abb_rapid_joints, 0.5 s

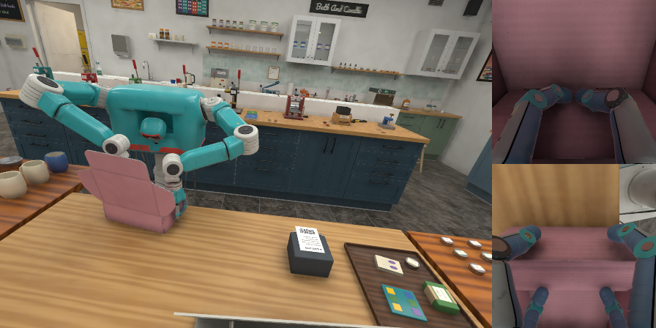R joints 102 24 -106 100 -82 56 148, 379 -25 863, 0 1 -100, -54 84 1, 89, tips 0 -51 123, 51 0 123, 0 51 123, -51 0 123. L joints 70 49 -81 104 -102 75 -79, 431 191 829, 0 0 -100, -86 -52 0, 10, tips 0 12 122, 12 0 123, 0 -12 122, -12 0 122. Torso joints 444. Base. Camera 1126 427 1387, -91 2 -41, -2 100 9
T_ROB_R: MoveAbsJ [101.7,24.2,-106.4,100.3,-82.5,55.9,148.4], vmax, fine, tool0;
T_ROB_R: g_MoveTo 88.6;
T_ROB_R: Set_thumb [0.0,-50.7,122.8];
T_ROB_R: Set_index [51.2,0.0,123.0];
T_ROB_R: Set_middle [0.0,51.3,122.8];
T_ROB_R: Set_ring [-51.4,0.0,122.9];
T_ROB_L: MoveAbsJ [69.9,49.1,-81.1,103.6,-102.5,75.4,-79.1], vmax, fine, tool0;
T_ROB_L: g_MoveTo 10.4;
T_ROB_L: Set_thumb [0.0,11.6,121.6];
T_ROB_L: Set_index [11.6,0.0,122.7];
T_ROB_L: Set_middle [0.0,-12.2,122.3];
T_ROB_L: Set_ring [-11.8,0.0,122.4];
Set_torso [444.5];
Set_base [0.0,0.0,0.0];

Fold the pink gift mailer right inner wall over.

T_ROB_R: MoveAbsJ [100.0,23.4,-107.9,99.8,-84.5,54.6,149.1], vmax, fine, tool0;
T_ROB_R: g_MoveTo 76.5;
T_ROB_R: Set_thumb [0.0,-45.0,123.7];
T_ROB_R: Set_index [43.6,0.0,122.9];
T_ROB_R: Set_middle [0.0,42.2,123.3];
T_ROB_R: Set_ring [-42.7,0.0,122.6];
T_ROB_L: MoveAbsJ [69.7,49.1,-81.2,103.3,-102.5,75.2,-79.3], vmax, fine, tool0;
T_ROB_L: g_MoveTo 0.3;
T_ROB_L: Set_thumb [1.0,-4.5,111.0];
T_ROB_L: Set_index [-18.4,-3.0,99.8];
T_ROB_L: Set_middle [4.0,17.8,98.4];
T_ROB_L: Set_ring [13.2,-3.0,105.4];
